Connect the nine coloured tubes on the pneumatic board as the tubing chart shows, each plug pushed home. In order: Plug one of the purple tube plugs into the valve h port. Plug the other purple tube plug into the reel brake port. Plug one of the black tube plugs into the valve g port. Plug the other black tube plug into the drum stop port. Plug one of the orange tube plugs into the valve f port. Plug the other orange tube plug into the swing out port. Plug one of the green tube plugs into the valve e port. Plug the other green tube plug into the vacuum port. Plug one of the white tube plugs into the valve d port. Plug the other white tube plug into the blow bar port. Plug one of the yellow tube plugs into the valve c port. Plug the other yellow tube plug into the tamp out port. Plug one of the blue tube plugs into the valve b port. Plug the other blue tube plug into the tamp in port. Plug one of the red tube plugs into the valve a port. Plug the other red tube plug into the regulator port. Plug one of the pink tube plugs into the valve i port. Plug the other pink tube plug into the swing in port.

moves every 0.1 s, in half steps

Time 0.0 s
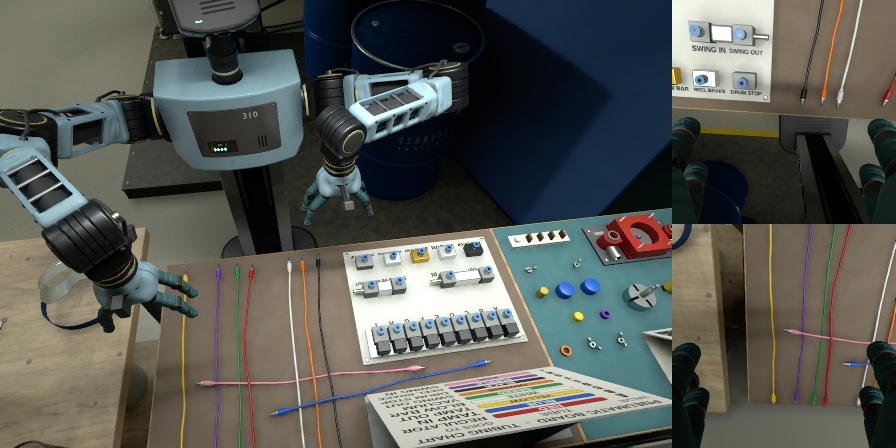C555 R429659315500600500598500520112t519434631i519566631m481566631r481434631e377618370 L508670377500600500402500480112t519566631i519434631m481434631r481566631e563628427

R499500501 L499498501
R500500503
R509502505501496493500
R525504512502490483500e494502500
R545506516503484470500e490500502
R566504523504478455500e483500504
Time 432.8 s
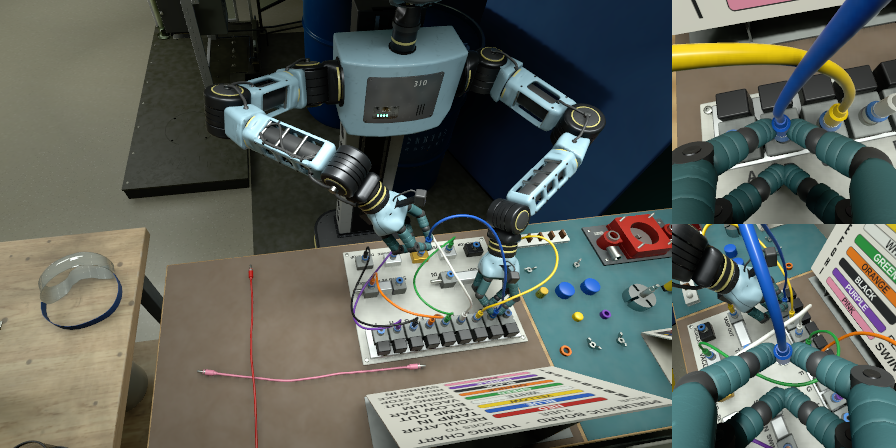C555 R547665353568571481472501404005t519489630i519510630m481505630r481496630e451634412 L599716343499581441400503506004t519508629i519488630m481495630r481505630e651658431

hold
Lt500481489i499532480m500528480r500472480
L500498500t500491496i500516493m500514493r500486493
L501496499t500501500i500499500m500499500r500501500
Lt500502500i500497500m500496500r500504500
Lt500503500i500497500m500495500r500505500
hold
Lm500498500r500502500
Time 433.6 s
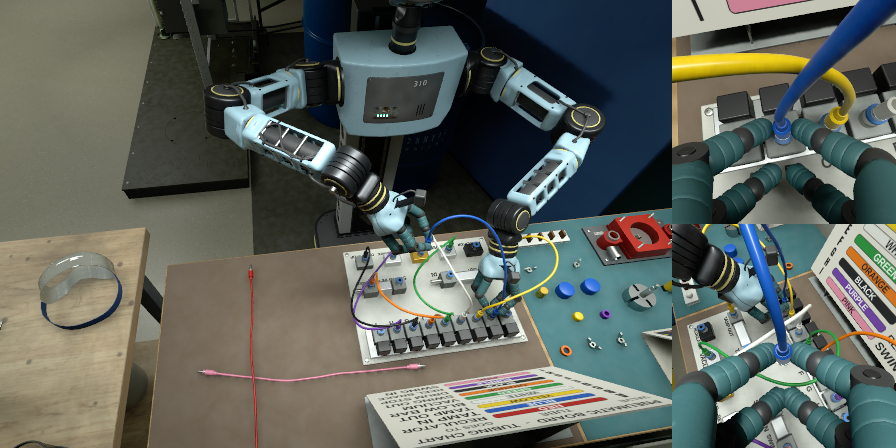C555 R547665353568571481472501404005t519489630i519510630m481505630r481496630e451634412 L599716342499581441400503506012t519512630i519484631m481490630r481510630e650658431

Li500502500
Lt500501500i500501500m500499500r500501500
L502494507
L500486511t500500499m500500499r500500499
R509498508 L501470523t500501500i500499500m500497500r500503500
R523496516500500503500 L500454535t500502501m500495501r500505501
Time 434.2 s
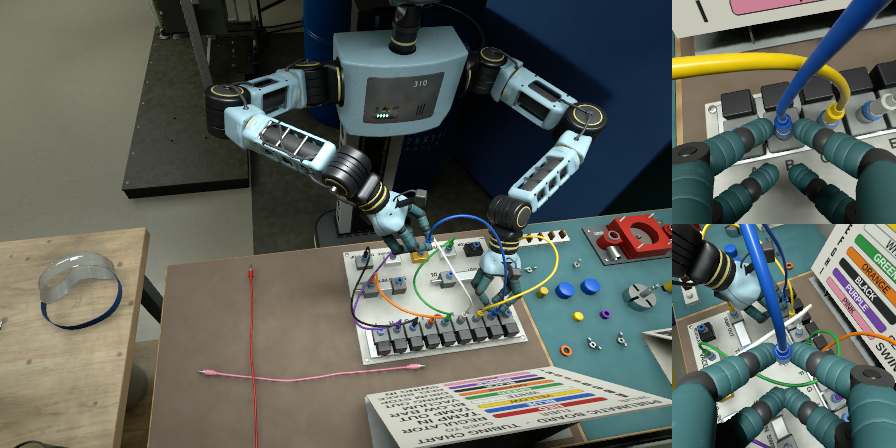C555 R548665353568571481472501404005t519489630i519510630m481505630r481496630e451634412 L600713344499581441400503506013t519514629i519485631m481488630r481512630e651657432

R549492529500500508500 L501434550i500498500
R574490541501500514500 L503416562t499502501m500496501r500504501
R597494551501500517500 L505400575t499502501
R610504558501500517500e588450478 L505386583
R606528553501500514500 L504380588503500500500
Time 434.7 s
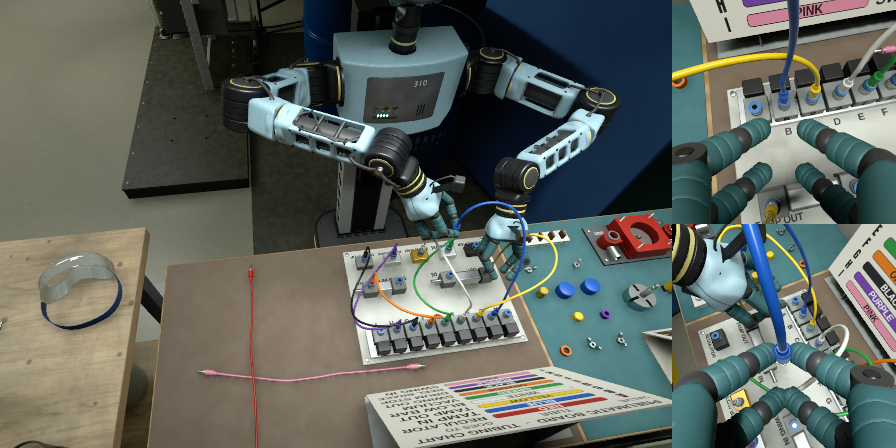C555 R564664361561577481472499404005t519489631i519510630m481505630r481496630e462628409 L600695357499580441400502506017t518517631i519483631m481484631r481517631e658651439

R591554543500500511500 L502378586506500500500
R566588525500500508500 L502380581514500499500
R544616511 L500382574524500498500e498442514
R527630503 L506386565535500497500
R517632499e527538476 L513390560542500498500
